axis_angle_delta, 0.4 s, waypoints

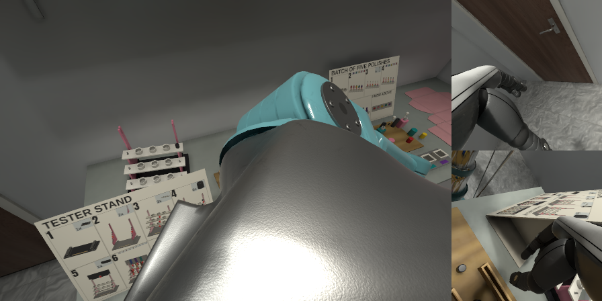R 129 -431 157, 5 -12 -99, 56 82 -7, 14, tips 15 26 125, 16 67 126, 6 44 74. L 443 235 552, 0 0 -100, -100 0 0, 96, tips 15 12 123, 21 -106 124, 4 -106 125. Base. Head -71 50. Camera 47 -73 750, 21 -61 -76, -95 -32 0

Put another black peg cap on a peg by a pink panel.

right position: -8.8 6.7 -8.2; rotation: 0.21 0.15 0.97 28.0; gripper: 1.5; thumb: 0.1 0.0 0.0; index: 0.0 0.0 0.0; middle: 0.0 0.0 0.0
left position: 0.0 0.0 -0.1
base: 0.0 0.0 0.0
